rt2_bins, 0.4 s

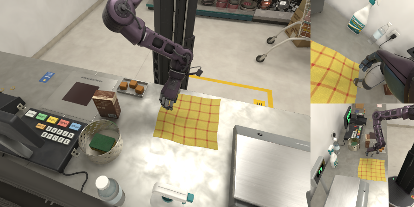R 387 -305 121, 1 1 -100, 55 -83 0, 28, tips 13 19 104, 18 59 105, 3 59 105, -10 60 102, -23 62 92. Camera 778 -568 717, -56 26 -78, 46 89 -3

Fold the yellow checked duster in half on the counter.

0 130 173 121 128 130 121 167 128 128 128 128 128 128 128 128 128 128 128 128 128 128 128
